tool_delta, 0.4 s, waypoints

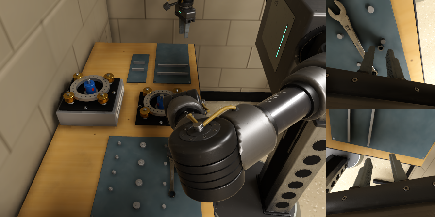R 97 568 1131, 0 100 0, -41 0 91, 36. L 70 698 451, 0 100 0, 81 0 -58, 24. Base. Camera 727, 0 68 73, 100 0 0

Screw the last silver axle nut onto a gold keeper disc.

R500500500 L501500516500500498500
